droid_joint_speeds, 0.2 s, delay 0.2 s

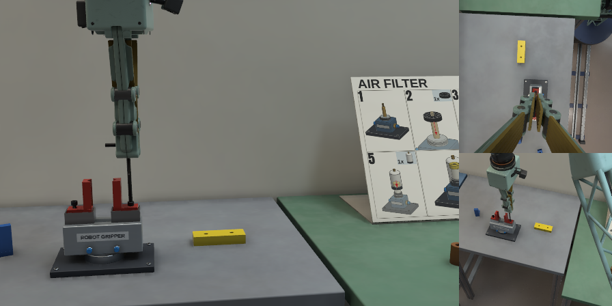R joints 44 40 93 -1 48 -37, 623 -576 188, -1 0 -100, 11 99 0, 4. Torso joints 155. Camera 597 257 336, -15 -97 -20, -99 15 0

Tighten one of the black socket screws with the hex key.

[0.01, 0.00, 0.00, 0.03, 0.00, 1.51, 1.00, 0.000]
